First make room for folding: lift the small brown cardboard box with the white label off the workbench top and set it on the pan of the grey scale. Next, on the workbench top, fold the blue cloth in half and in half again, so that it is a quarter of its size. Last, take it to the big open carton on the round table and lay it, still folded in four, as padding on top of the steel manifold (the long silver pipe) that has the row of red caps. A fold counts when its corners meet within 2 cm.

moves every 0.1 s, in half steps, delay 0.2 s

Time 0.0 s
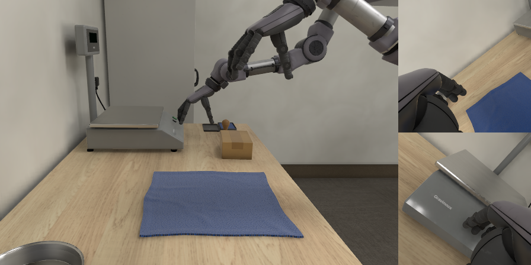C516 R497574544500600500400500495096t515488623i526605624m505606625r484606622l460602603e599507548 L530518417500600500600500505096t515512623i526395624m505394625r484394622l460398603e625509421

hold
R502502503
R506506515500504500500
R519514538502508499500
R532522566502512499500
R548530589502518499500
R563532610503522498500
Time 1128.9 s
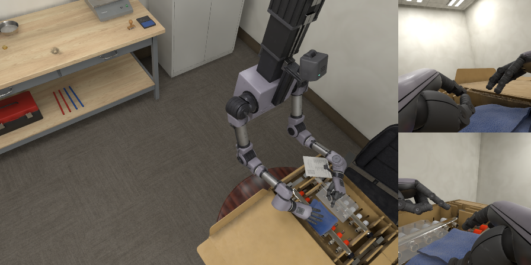C555 R688901399559574531574464443065t521534625i526602625m505627621r481631610l457616593e601878466 L718899411460577450483547587000t531437610i526396625m505459566r489462559l473464555e685877519

Lt490539497m500498505r500498504l500499504
Lt495519496
Lr500499501
Lt499498501i500499500
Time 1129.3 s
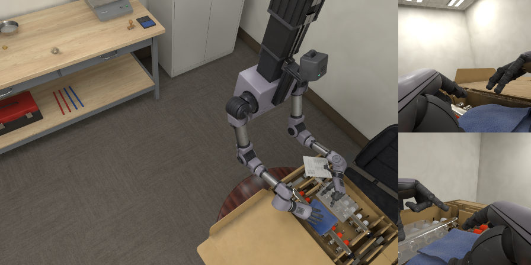C555 R688901399559574531574464443065t521534625i526602625m505627621r481631610l457616593e601878466 L719899411460577450483547587065t516508624i525399626m505457574r489460566l473463559e685877519

L500504504t500492501i500502500
L499512508500502500500t500489501i500506500
L499518510t500488501i499509500
L497520508t500491500i499510499
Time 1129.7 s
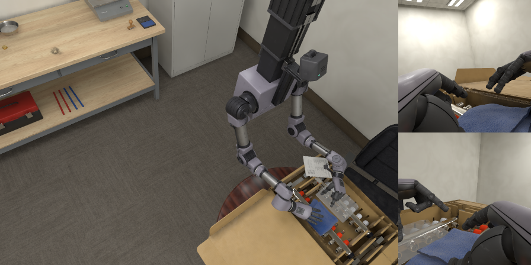C555 R688901399559574531574464443065t521534625i526602625m505627621r481631610l457616593e601878466 L719899412460577450483547587064t515507624i525401626m505457574r489460566l473462560e685877519

L496520504i499510500
L498522502t500498498i499510500
L500520500t500496499i499510500
L500520502t499492500i499510500
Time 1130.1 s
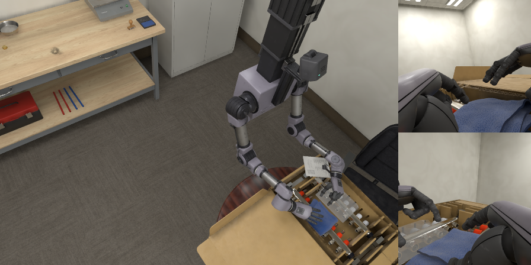C555 R688901399559574531574464443065t521534625i526602625m505627621r481631610l457616593e601878466 L718903413460577451484547587046t515496625i524413626m505457574r489460566l473462560e685878521

L498520500t500490500i500504500
L496522500t500499500
L498518498t500496500i499506499m500500499r500500499l500500499
L498518498t500501500i500502500m500500501r500501500l500500499
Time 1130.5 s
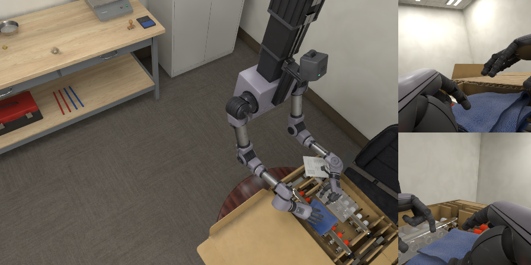C555 R688901399559574531574464443065t521534625i526602625m505627621r481631610l457616593e601878466 L718908414460577451484547587033t515488624i523423626m505457574r489460566l473462560e685878521

L500514498t500496500m500500501r500500501l500499500
L500512496t500500501m500500501r500500501l500500501
L500508498t500495500i500504499m500500499r500499499l500501500
Lt500499500i500499500r500500499l500501500
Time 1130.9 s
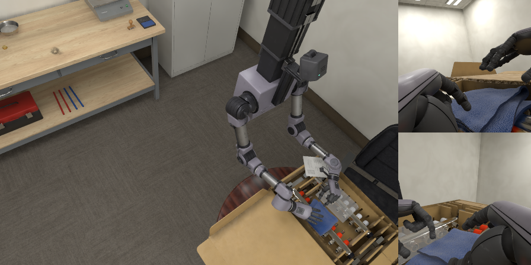C555 R688901399559574531574464443065t521534625i526602625m505627621r481631610l457616593e601878466 L717911413460577451484547587030t515486624i523425626m505457575r489460566l473462559e685878521

Li500499500
Lt500499500
Lt500498500i500499500m500500501r500500501
L499500494
L497500488
L496498484
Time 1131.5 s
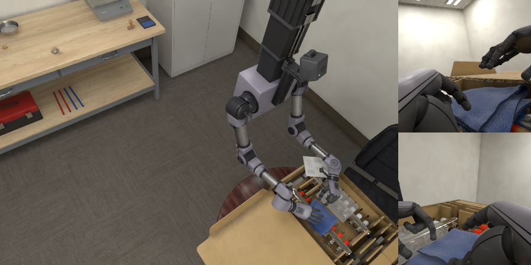C555 R688901399559574531574464443065t521534625i526602625m505627621r481631610l457616593e601878466 L717912413460577451484547587028t515484625i523425626m505457574r489460566l473463559e685877521

L497498486
L499496490
L499494494
L500492496
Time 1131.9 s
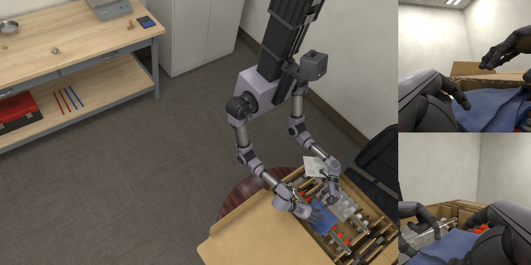C555 R688901399559574531574464443065t521534625i526602625m505627621r481631610l457616593e601878466 L717912410460577451484547587027t515483625i523425626m505457575r489460566l473463559e685876518

L500490498
L500488498
L500488496
L499488494502500500500
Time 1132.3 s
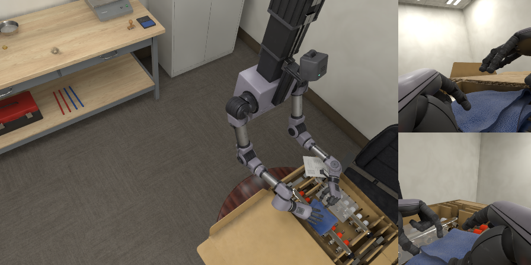C555 R688901399559574531574464443065t521534625i526602625m505627621r481631610l457616593e601878466 L717910409460577451484547587027t515483625i523425626m505457575r489460566l473463559e685876518

L499490494
L500494496
hold
hold
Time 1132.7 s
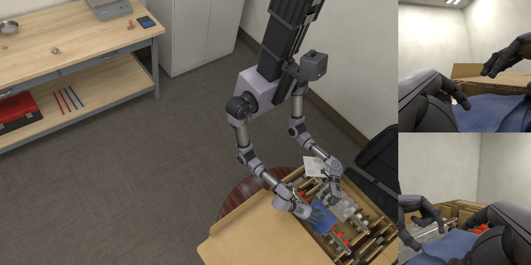C555 R688901399559574531574464443065t521534625i526602625m505627621r481631610l457616593e601878466 L717908408460577451484546587027t515483625i523425626m505457575r489460566l473463559e685876517

L498502496498500500500
L497504494
L497504492
L497502490
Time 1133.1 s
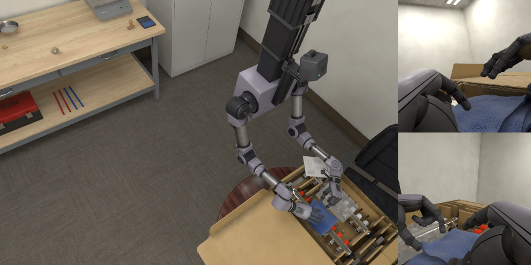C555 R688901399559574531574464443065t521534625i526602625m505627621r481631610l457616593e601878466 L716908408460577451484547587027t515483625i523425626m505457575r489460566l473463559e685876516

L497502490
L497502490
hold
hold
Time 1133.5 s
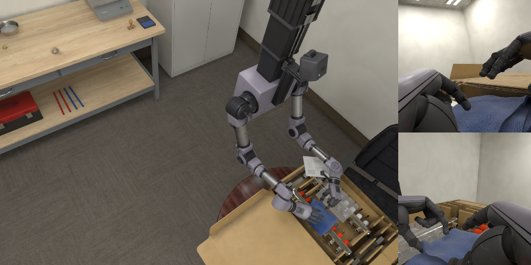C555 R688901399559574531574464443065t521534625i526602625m505627621r481631610l457616593e601878466 L716908406460577451484547587027t515483625i523425626m505457575r489460566l473463559e685875515

hold
L498500502t500498500i500502500
L498500504500502498500t500495500i500505500
L498502504500504498500t500495500
L501502506498504500500t500495500i500505500
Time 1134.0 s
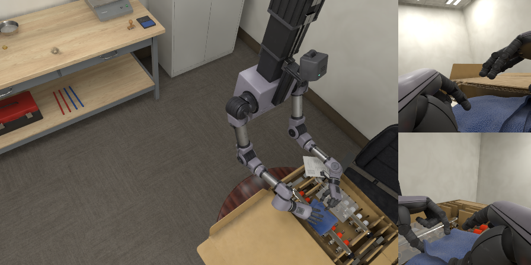C555 R688901399559574531574464443065t521534625i526602625m505627621r481631610l457616593e601878466 L716908406460577451484547587027t515483625i523425626m505457575r489460566l473463559e684875514

L499502506498504500500t500495500i500505500
L499502506t500495500i500505500
L498502504500504500500t500495500i500505500
L498502504498504500500t500495500i500505500
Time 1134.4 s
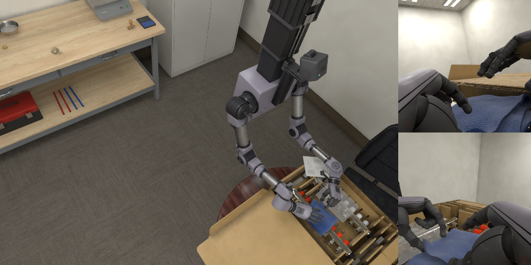C555 R688901399559574531574464443065t521534625i526602625m505627621r481631610l457616593e601878466 L715909407459577451486548587018t515477625i522431626m505457575r489460566l473463559e685875515

L498502504498504500500t500495500i500505500
L499502506t500495500i500505500
L499502506500504500500t500495500i500505500
L498502504498504500500t500495500i500505500
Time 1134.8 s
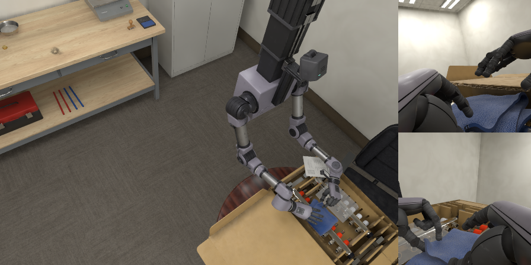C555 R688901399559574531574464443065t521534625i526602625m505627621r481631610l457616593e601878466 L715909408458576451489549587008t515471625i522437626m505457575r489460566l473463559e686875516

L500502504498504500500t500495500i500506500
L501504506t500495500i500506500
L501504506500504500500t500495500i500506500
L498502504t500494500i500506499
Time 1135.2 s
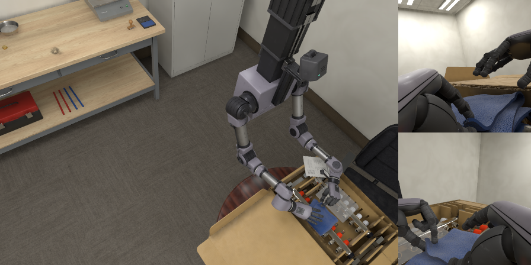C555 R688901399559574531574464443065t521534625i526602625m505627621r481631610l457616593e601878466 L715910409457576452491550586000t515465625i521443626m505457575r489460566l473463559e687875516

L500500502498504500500t500493499i500507498
L498502502t500491499
L500502502t500493498m500500499r500500499
Lt501489496i499511496m500500498r500500498l500499499
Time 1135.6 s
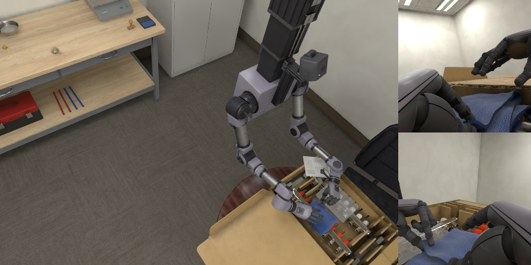C555 R688901399559574531574464443065t521534625i526602625m505627621r481631610l457616593e601878466 L714910410455576452493550586000t515462626i521446627m505457575r489460566l473463559e688875517

Lt502484494i499517493m500500497r500500497l500500497
Lm500500497r500500497
Lm500500497r500500497l500500498
Lt503484495m500500497r500500497l500500498
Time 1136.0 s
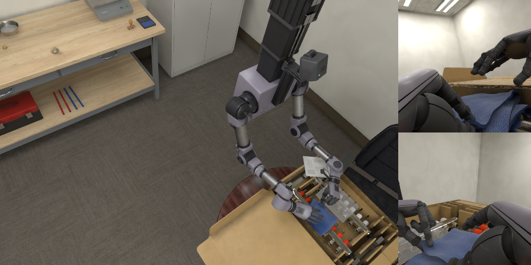C555 R688901399559574531574464443065t521534625i526602625m505627621r481631610l457616593e601878466 L714910410455576452493550586000t514461625i521448626m505457572r489460564l473463557e688875517

L498498502m500500497r500500497l500500498
L496496504m500500497r500500497l500500498
L493496507m500500497r500499497l500499498
L491496507m500500497r500499497l500499498
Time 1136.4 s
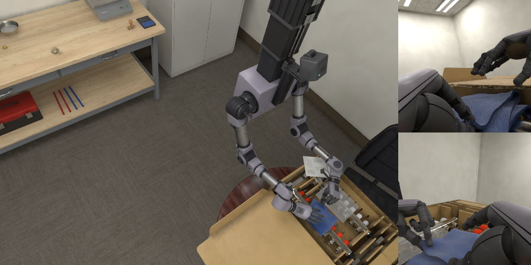C555 R688901399559574531574464443065t521534625i526602625m505627621r481631610l457616593e601878466 L714910410455576452493550586000t513461625i521448626m505457568r489460560l473463555e688875517

L489500509m500500497l500499498
L489502509502500500500m500500497r500499498l500499498
L489504511m500499498
L489502511r500499499l500499499
